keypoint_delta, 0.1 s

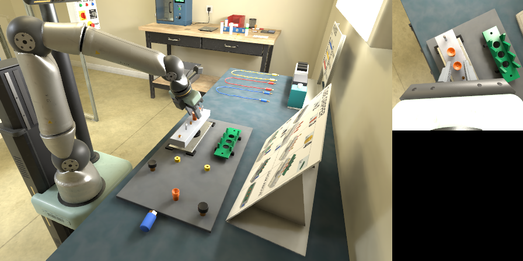R 4 430 792, 33 87 36, 74 0 -68, 30. Camera 529, 1 54 84, 100 -2 0

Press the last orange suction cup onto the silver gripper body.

R501492500495501502501501496
